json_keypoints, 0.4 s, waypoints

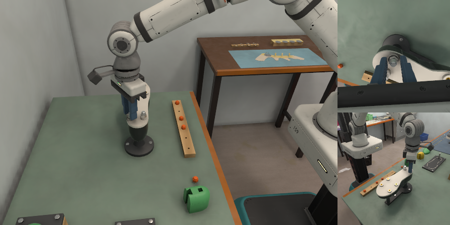R 712 -47 939, 0 0 -100, 54 -84 0, 24. Camera 666 557 1404, -9 -79 -61, -100 9 2
{"arm": {"points": [712.0, -47.1, 1059.2, 699.9, -28.8, 939.2, 723.9, -65.9, 939.2]}}

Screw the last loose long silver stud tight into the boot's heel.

{"arm": {"points": [710.9, -47.8, 1058.6, 689.1, -47.2, 938.5, 733.3, -48.8, 938.6]}}
